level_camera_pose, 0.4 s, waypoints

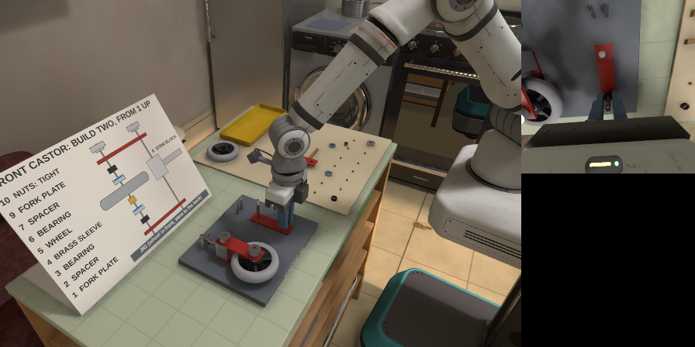R 54 606 645, 0 100 0, 51 0 86, 14. Camera 1453, 0 59 81, 100 1 0
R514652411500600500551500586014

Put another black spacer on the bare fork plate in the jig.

R514655412500600500551500586007
